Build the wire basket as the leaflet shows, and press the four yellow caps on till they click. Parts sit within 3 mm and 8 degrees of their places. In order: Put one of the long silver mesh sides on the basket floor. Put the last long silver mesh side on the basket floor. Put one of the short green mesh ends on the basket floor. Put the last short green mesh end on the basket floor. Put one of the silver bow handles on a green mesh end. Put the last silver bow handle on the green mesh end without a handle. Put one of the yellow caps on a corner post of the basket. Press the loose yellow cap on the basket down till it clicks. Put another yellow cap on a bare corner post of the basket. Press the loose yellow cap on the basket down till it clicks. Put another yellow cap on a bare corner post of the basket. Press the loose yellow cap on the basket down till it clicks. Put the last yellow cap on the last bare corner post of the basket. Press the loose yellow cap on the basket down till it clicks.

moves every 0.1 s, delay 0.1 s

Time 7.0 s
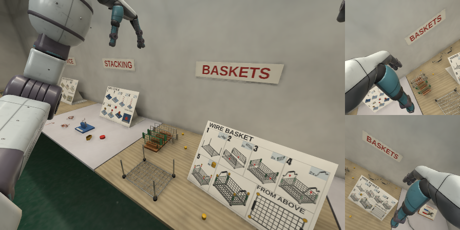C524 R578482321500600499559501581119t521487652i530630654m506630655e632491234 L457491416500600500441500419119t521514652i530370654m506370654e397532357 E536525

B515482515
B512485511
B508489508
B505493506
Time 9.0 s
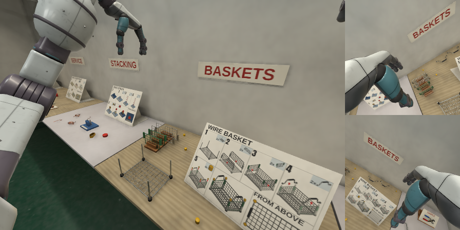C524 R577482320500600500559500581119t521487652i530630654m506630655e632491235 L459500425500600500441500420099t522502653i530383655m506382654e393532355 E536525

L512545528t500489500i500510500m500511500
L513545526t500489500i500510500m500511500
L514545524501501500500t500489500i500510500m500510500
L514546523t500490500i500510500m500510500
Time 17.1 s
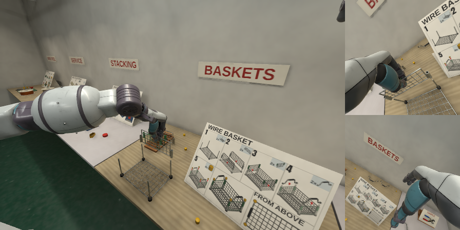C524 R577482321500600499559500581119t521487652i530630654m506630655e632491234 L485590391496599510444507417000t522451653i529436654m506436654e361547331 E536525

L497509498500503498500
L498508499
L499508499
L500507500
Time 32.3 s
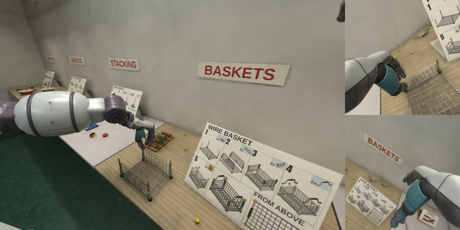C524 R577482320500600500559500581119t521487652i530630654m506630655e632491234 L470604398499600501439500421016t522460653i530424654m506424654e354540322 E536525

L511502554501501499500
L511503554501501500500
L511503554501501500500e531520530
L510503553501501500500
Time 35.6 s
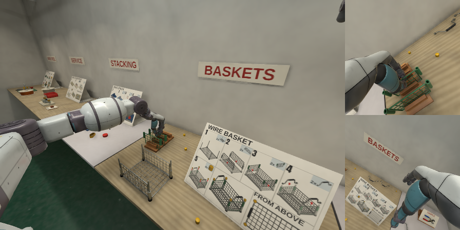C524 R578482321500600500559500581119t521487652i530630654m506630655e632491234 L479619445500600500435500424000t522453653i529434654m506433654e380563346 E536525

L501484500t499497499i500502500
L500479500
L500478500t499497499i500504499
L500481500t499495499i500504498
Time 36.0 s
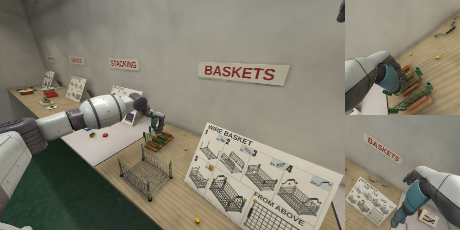C524 R578482321500600499559500581119t521487652i530630654m506630655e632491234 L479613445500600500435500424000t522452652i530433655m506434654e380562346 E536525

L500487500m500502499e499494500
Lt500494499i500503499
Lt500494498m500503498
hold
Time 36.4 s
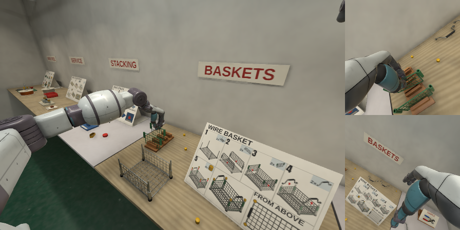C524 R578482321500600499559500581119t521487652i530630654m506630655e632491234 L479607446500600501435500424000t521451652i530434654m506433654e380560347 E536525

Li500505498
L500495500m501503499
L500487499
L502476496500501500500
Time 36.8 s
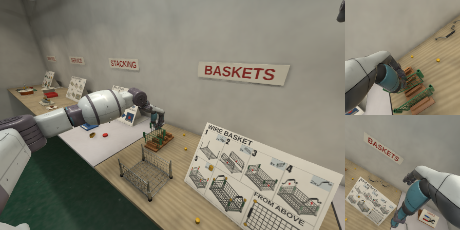C524 R578482321500600499559500581119t521487652i530630654m506630655e632491234 L479607445500600500435500424000t522450652i530435654m506434654e380559347 E536525

L504466491500503500500
L508462480500510500500
L511466466500519500500
L513475456500525499500
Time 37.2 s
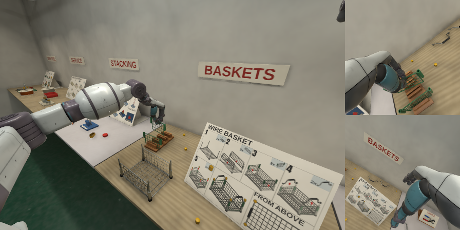C524 R577482321500600499559500581119t521487652i530630654m506630655e632491234 L481594441500600501430500428000t522450652i530435654m506434654e380557347 E536525

L512483450500527499500
L511492448500528500500
L510497446500528500500
L509501446499527499500
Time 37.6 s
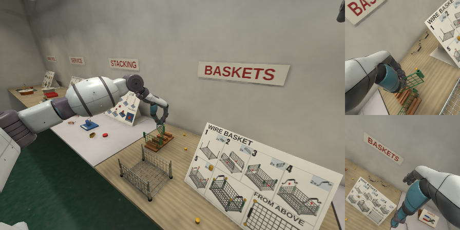C524 R578482321500600499559501581119t521487652i530630654m506630655e632491234 L486586421501600502409502459000t522450652i530435654m506434654e375554343 E536525

L508502445499527499500i499503499m500504498
L507503445499527500500e491493493
L506504445499527500500e494494495
L504503445498528499500
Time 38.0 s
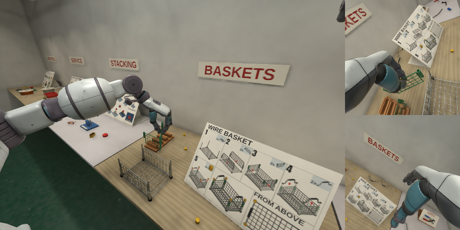C524 R578482321500600499559501581119t521487652i530630654m506630655e632491234 L490587398502600503400502497000t522450652i530435654m506434654e370552339 E536525

L503505445498528499500
L502503448498528499500
L500502452499526500500
L499502461499521500500
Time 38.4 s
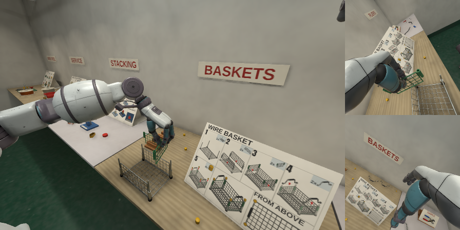C524 R577482320500600499559501581119t521487652i530630654m506630655e632491234 L491588376504600502407503536000t522450652i529435654m506435654e368551337 E536525

L498504473498514500500
L498504485498507500500
L499503493
hold
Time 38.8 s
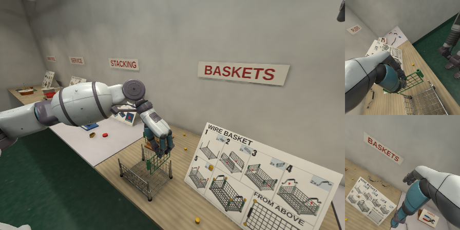C524 R577482320500600500559500581119t521487652i530630654m506630655e632491234 L490589363504600501417503555000t522450652i529435654m506435654e367551337 E536525

hold
hold
L498506500498501499500
L496513499497502498500
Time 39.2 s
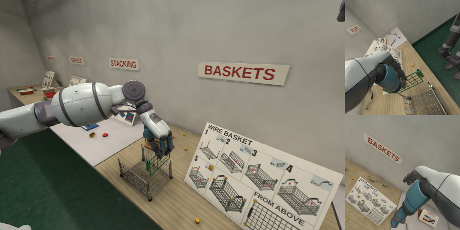C524 R577482320500600499559500581119t521487652i530630654m506630655e632491234 L490589363504600500417504556000t522450652i529435654m506435654e368551337 E536525

L497520499
L499524500499501499500
L500522500
L501517500500500500500
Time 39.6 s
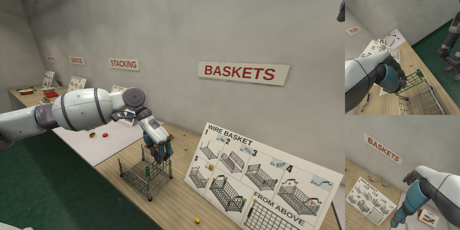C524 R577482320500600500559500581119t521487652i530630654m506630655e632491234 L489597362506600497418507557000t522450652i529435654m506435654e367552336 E536525

L501509500
L500503500
hold
hold
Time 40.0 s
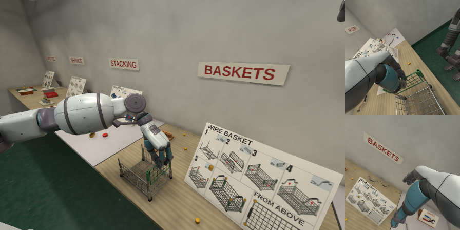C524 R577482320500600499559500581119t521487652i530630654m506630655e632491234 L490602362506600497418507557000t522450652i529435654m506435654e366553336 E536525

L499502499
L499505499
L500507499501500500500
L500507500t499495499m500504498
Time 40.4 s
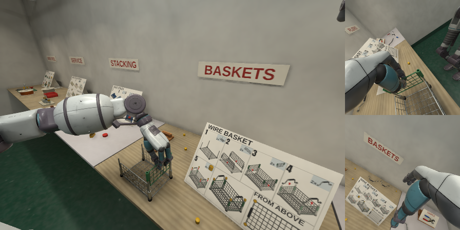C524 R577482320500600500559500581119t521487652i530630654m506630655e632491234 L489603362506600497418507557000t522450652i529435654m506435654e366553335 E536525

L500504500
hold
L500500500
hold
L500501500
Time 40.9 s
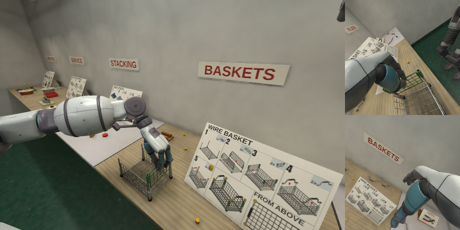C524 R577482320500600500559500581119t521487652i530630654m506630655e632491234 L489605362506600498418506557000t521451653i529435654m506435653e366553335 E536525

L500507500
L500514500499500500500
L501522501
L501527501499500501500
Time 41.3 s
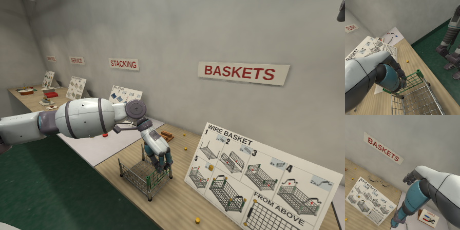C524 R577482320500600500559500581119t521487652i530630654m506630655e632491234 L489609362506600497418507557000t521451653i529435654m506435653e366553335 E536525

L500524501499500501500
L500517500t500496499m500503499
L500509500t500499500i500501500m500501500
L500503500500500500500t500501500i500499500m500499500
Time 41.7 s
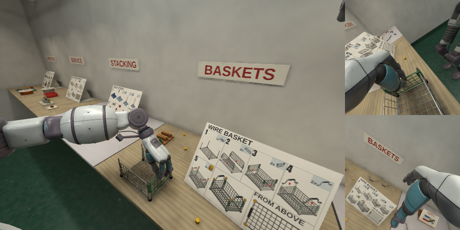C524 R577482320500600499559500581119t521487652i530630654m506630655e632491234 L489618362505600496418507557000t521451653i529434654m506435654e367556336 E536525

hold
Lt500501500i500499500m500498500
Lt500501500i500499500
Lt500503500i500497500m500497500
Lt500507500i500492500m500492500
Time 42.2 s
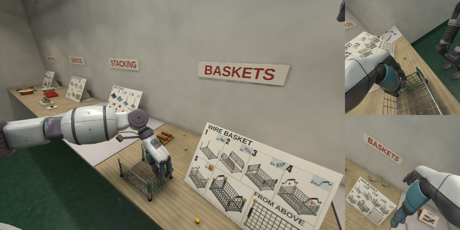C524 R577482320500600500559500581119t521487652i530630654m506630655e632491234 L489618362505600495418507557000t521452653i529433654m506433654e367556336 E536525

hold
Lt500505500i500494500m500494500
Lm500497500
Lm500499501
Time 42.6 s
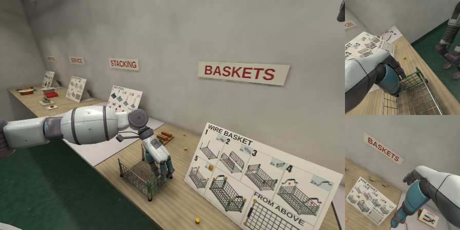C524 R577482320500600500559500581119t521487652i530630654m506630655e632491234 L489618362505600496418507557014t521459653i529425654m506425654e367556336 E536525

hold
hold
L500491500
L500482501500499500500
L498473506500497500500
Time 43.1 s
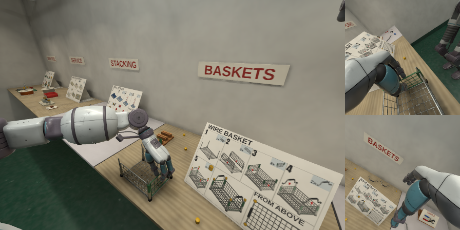C524 R577482320500600499559500581119t521487652i530630654m506630655e632491234 L489617362505600495418507557016t521460653i529424654m506424655e367556336 E536525

L496471514500493500500
L492475530500484501500
L489484543500474501500
L488492551501469501500
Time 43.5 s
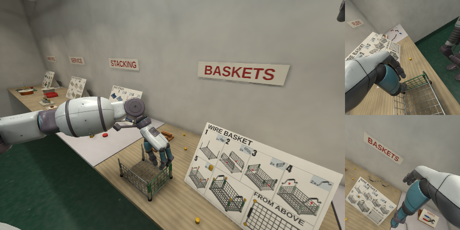C524 R577482320500600500559500581119t521487652i530630654m506630655e632491235 L488606369505600496412506547016t521460653i529424654m506424655e365553335 E536525

L487498553501469501500
L487502554501469501500
L487503554501469502500
L487504554501469502500
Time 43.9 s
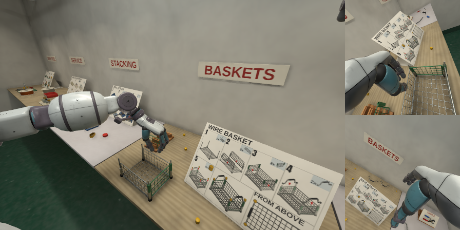C524 R577482320500600500559500581119t521487652i530630654m506630655e632491234 L482604391504600498400504504016t521460653i529424654m506424655e363550332 E536525

L487504554501469501500
L487505554502468501500
L487505554502468502500e507502508
L488504551501468502500e510503510
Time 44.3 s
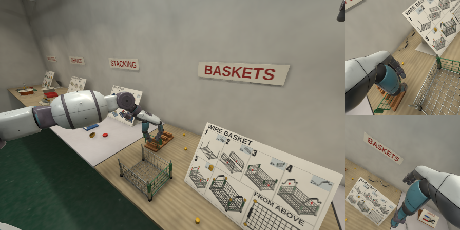C524 R577482320500600500559500581119t521487652i530630654m506630655e632491234 L477606414502600499408502460016t521460653i529424654m506424655e364551334 E536525

L489502547501469502500e512507511
L492506534501477501500e510508509
L495508520501487501500
L498505509502494501500
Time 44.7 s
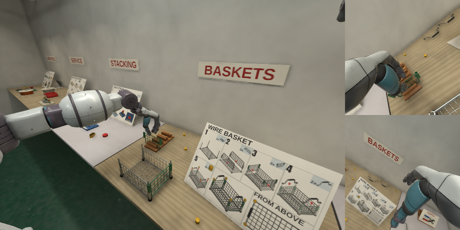C524 R577482320500600500559500581119t521487652i530630654m506630655e632491234 L472607432501600499432500427016t521460653i529424654m506424655e368554338 E536525

L500502503
hold
hold
L501506501
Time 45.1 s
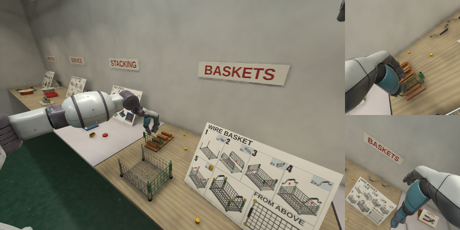C524 R577482320500600500559500581119t521487652i530630654m506630655e632491234 L472609435500600500436500423016t521460653i529424654m506424655e369555339 E536525

L502513502500501500500
L502518502
L501519501
L501517500500500501500
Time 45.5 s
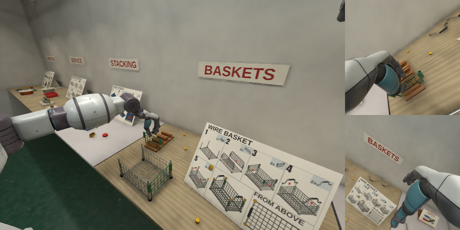C524 R577482320500600500559500581119t521487652i530630654m506630655e632491234 L472613435500600500435500424016t521460653i529424654m506424655e370556339 E536525

L500514500
L501508500
L500503500
hold
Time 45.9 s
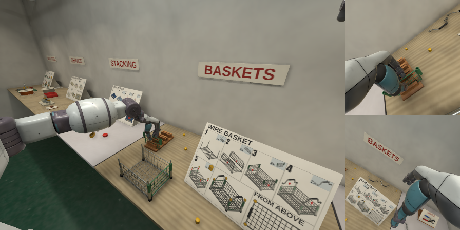C524 R577482320500600500559500581119t521487652i530630654m506630655e632491234 L472619435499600500435500424016t521460653i529424654m506424655e371557339 E536525

Lt500499501m500502500
Lt500496501i500503501m500505500
Lt500495500m500505500
Lt500494500i500505500m500505500
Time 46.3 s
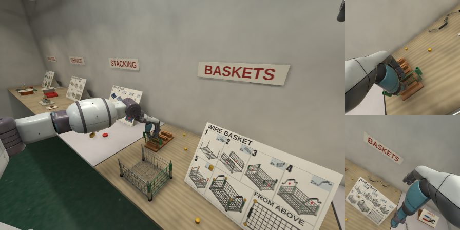C524 R577482320500600500559500581119t521487652i530630654m506630655e632491234 L472619435499600500435500424011t521458654i529425655m506427655e371557339 E536525

Lt500494500i500507500m500506500
Lt500495500m500506500
L500499500t500500499i500506500
L500494500t500496498i500502499m500500499
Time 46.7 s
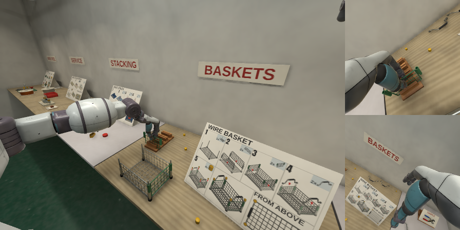C524 R577482320500600500559500581119t521487652i530630654m506630655e632491234 L472619435499600500435500424000t521453654i529431655m506434655e371557339 E536525

L500488500t501492498i500504498m500501499
L500482500t501489497i500504498m500501499
L501478500t500494499i500502499m500500499
L500479500i500503498m500501499
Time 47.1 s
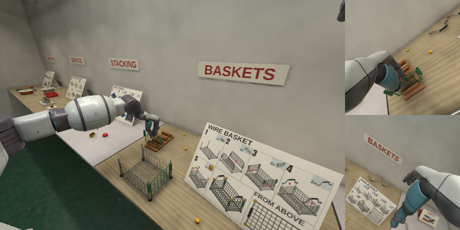C524 R577482320500600499559500581119t521487652i530630654m506630655e632491234 L472613435499600500435500424000t522450653i529433655m506434654e370556339 E536525

L500483500t499495498i500504498
L500491500t500494498m500503499
Lt500493498i500504499
Lm501504498
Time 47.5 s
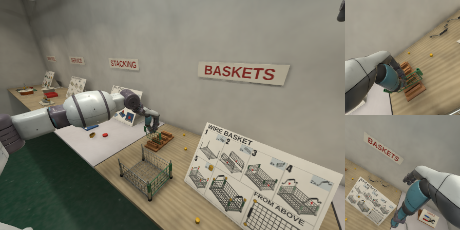C524 R577482320500600500559500581119t521487652i530630654m506630655e632491234 L472607435499600500435500424000t522450653i529433654m506433654e370555339 E536525

Li500505498
L500499500m500504498
L500492500500499500500
L502483499500496500500
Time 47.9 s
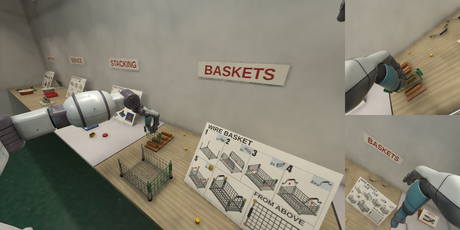C524 R577482320500600499559500581119t521487652i530630654m506630655e632491234 L472607435499600500435500424000t522450653i530434654m506434654e370555339 E536525

L509474492500487500500
L516469484500477501500
L517469476500469501500e509496508
L514471469499464501500
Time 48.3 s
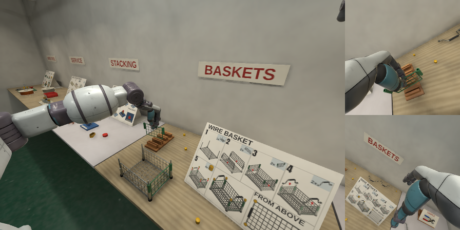C524 R577482320500600499559500581119t521487652i530630654m506630655e632491234 L477596431499600499455499411000t522450653i530434654m505434654e372555340 E536525

L505474462499461502500
L496479458499460502500
L485483456499460502500
L476487457498460502500
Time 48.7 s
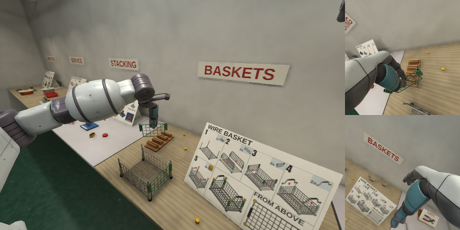C524 R578482320500600499559501581119t521487652i530630654m506630655e632491234 L477586415500600498509498400000t522450653i530434654m505434654e375554343 E536525

L475493466498468502500
L479497477498478502500t499493497i500504499m501505498
L481500484498483502500
L482501486498484502500e497493498
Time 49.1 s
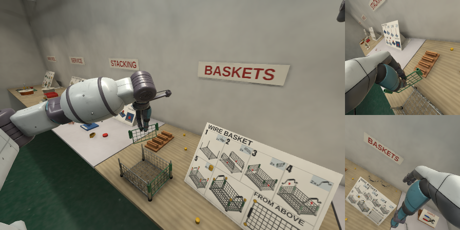C524 R577482320500600500559500581119t521487652i530630654m506630655e632491235 L468583402501600497549497413000t522450653i530433654m506434654e375553343 E536525

L483501487498486502500e493486496
L486501490499489501500e494485496
L487503493499491501500e495488496
L489504494499493500500e496489496
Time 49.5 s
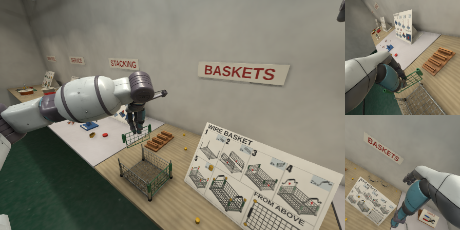C524 R577482320500600499559501581119t521487652i530630654m506630655e632491234 L461584397501600496565497424000t522450653i530434654m506435654e372549341 E536525

L489504495499493500500e494489495
Re500500500 L489504495499493500500e494490495
L489502495499493500500e494490496
Re500501500 L490504495499493500500e495492495
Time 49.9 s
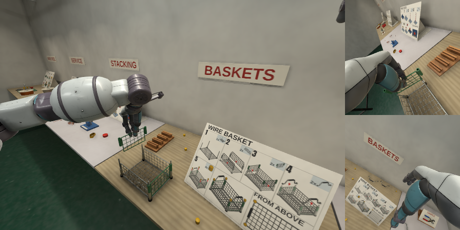C524 R578482321500600499559500581119t521487652i530630654m506630655e632491234 L457586395501600496572496431000t522450653i530434654m506435654e369545339 E536525

L490508496500494500500e495497495
L490511497500495501500e495501496
L493508498e497501497
hold
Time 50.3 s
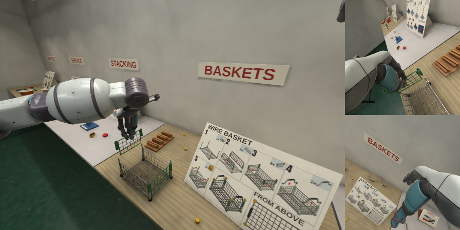C524 R578482321500600500559500581119t521487652i530630654m506630655e632491234 L452589394501600495578496437000t522450653i530434654m506435654e367543337 E536525

hold
hold
hold
L500507502501500500500
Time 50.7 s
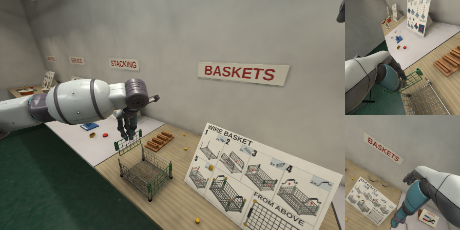C524 R578482321500600500559500581119t521487652i530630654m506630655e632491234 L452590394501600495578496437000t522450653i530434654m506435654e367543337 E536525

L499516504502500501500
L499524503
L500526502
L500522501
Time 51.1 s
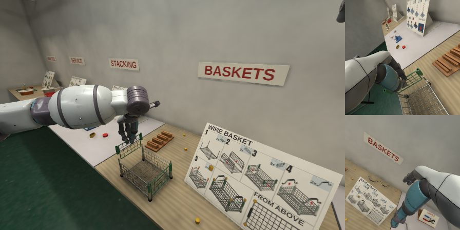C524 R578482321500600500559500581119t521487652i530630654m506630655e632491234 L452597395500600497578498437000t522450653i530434654m506435654e367544337 E536525

L500516500
L500511499
L500509499
L500505500
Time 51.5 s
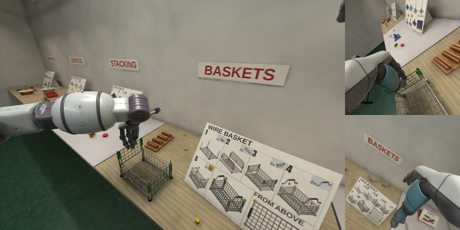C524 R578482321500600500559500581119t521487652i530630654m506630655e632491234 L452604395500600497578498437000t522450653i530434654m506435654e367545337 E536525

hold
L500501500
hold
L500500499501500499500
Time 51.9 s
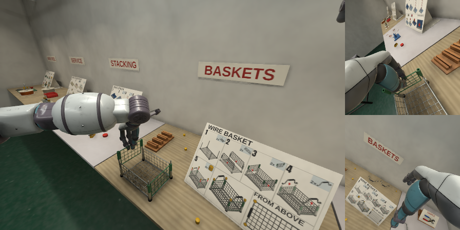C524 R578482321500600499559500581119t521487652i530630654m506630655e632491234 L452605395500600497578498437000t522450653i530433654m506435654e367545337 E536525

L499498498503500497500
L498495497506500496500
L498493498506501497500
L499493499504502500500
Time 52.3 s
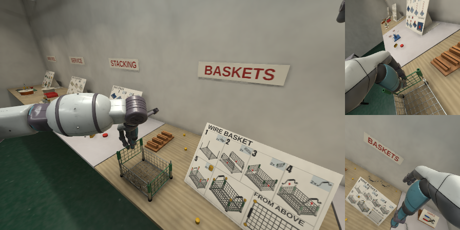C524 R578482321500600499559501581119t521487652i530630654m506630655e632491234 L452603394504600502578499437000t522450653i530433654m506435654e365546334 E536525

L500495500
hold
hold
hold
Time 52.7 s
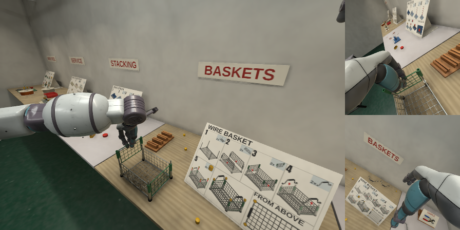C524 R578482321500600499559500581119t521487652i530630654m506630655e632491234 L452602394503600505577501436000t522450653i530433654m506435654e364546333 E536525

L500503500500500501500
L501506500500499503500
L501508500t499494498m500505497
L501508500
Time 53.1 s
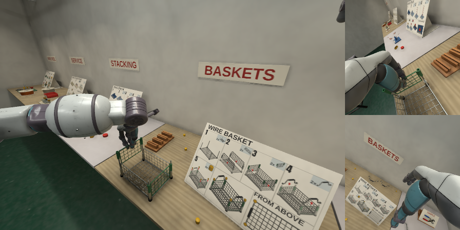C524 R578482321500600500559500581119t521487652i530630654m506630655e632491234 L452603394501600505577502436000t522450653i530433654m506435654e365546335 E536525

L500505500
hold
hold
hold
